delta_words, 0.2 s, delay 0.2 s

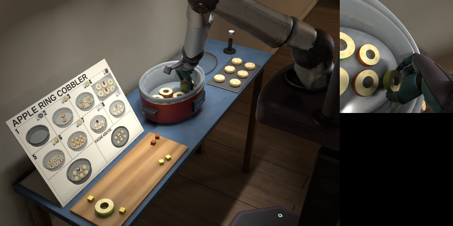R 55 808 1301, 25 96 13, -47 1 88, 35, tips 15 12 125, 15 78 125, 6 45 63, -11 43 56, -22 42 51. Base. Camera 890, -1 59 81, 100 2 0

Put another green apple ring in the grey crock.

R down 11 away 3 close 15t500512499i501489499r500500500l500500500
